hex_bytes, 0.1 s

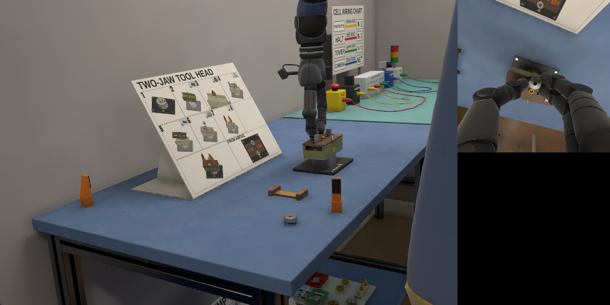R 200 270 1268, 0 100 0, 31 0 95, 20, tips 0 -22 176, 15 20 178, -15 20 178. Camera 1233, -2 25 97, 100 7 0

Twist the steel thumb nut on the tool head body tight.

800800800800800800E8F8008387FD8007C28018007B7800
